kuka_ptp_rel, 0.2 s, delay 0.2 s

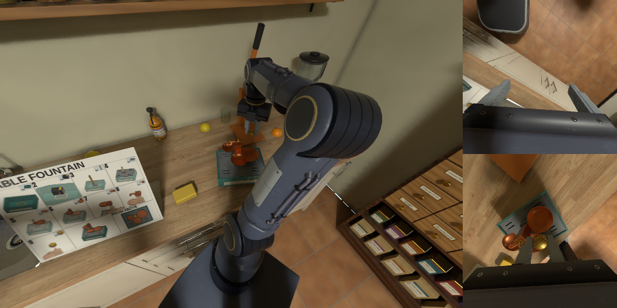R joints 33 -9 -11 93 -16 82 -149, 239 -504 233, 0 0 -100, -97 -25 0, 27. L joints 16 6 0 89 -20 80 -14, 392 398 213, 0 0 -100, 0 100 0, 110. Torso joints 537. Base. Head -54 48. Camera 18 -64 639, 39 -54 -74, -81 -59 0

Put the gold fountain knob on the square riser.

R: PTP_REL {A1 -1.37, A2 0.66, A3 1.15, A4 0.59, A5 -0.59, A6 -0.47, A7 -2.08}
R: GRIP(0.0)
